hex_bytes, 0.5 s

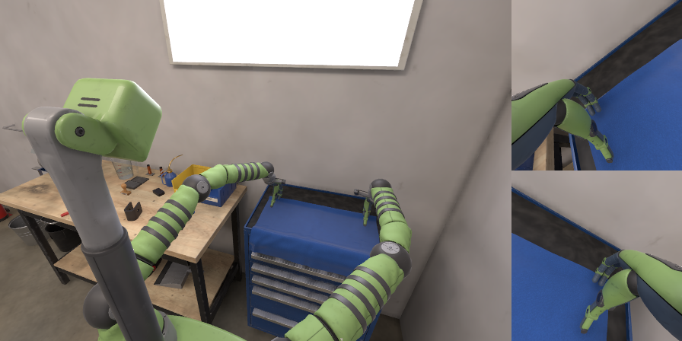R 531 757 906, -3 100 -6, 44 6 90, 71, tips 15 -5 145, 23 80 144, 6 80 143. L 100 758 1055, -3 100 -6, -44 -6 -89, 71, tips 15 5 145, 23 -80 144, 6 -81 144. Camera 1761, 0 48 88, 100 1 0

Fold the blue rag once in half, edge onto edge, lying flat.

7FD84788781F8077F4A947FE8B981C80077D8017FF77D8017E77BF8887F08027F2A897FE7468238008838017FF886801
